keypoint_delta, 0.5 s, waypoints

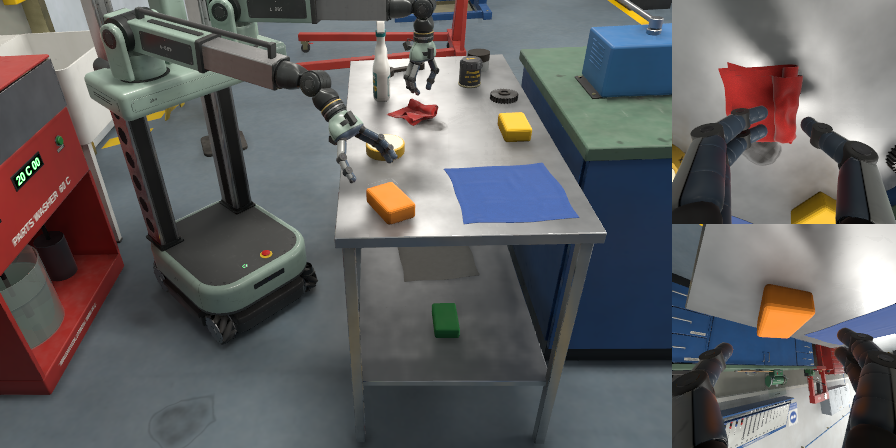R 42 659 1184, 51 67 -54, 73 0 68, 116, tips 0 -67 145, 12 66 147, -12 66 147. L 228 671 1693, -1 100 0, 83 1 55, 36, tips 0 28 146, 12 -26 146, -12 -26 146. Camera 1553, -4 57 82, 100 6 0

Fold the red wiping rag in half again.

R500500500496500497503500503t500500500i500501500m500501500 L449476472503500503496500498t500501500i500500500m500500501
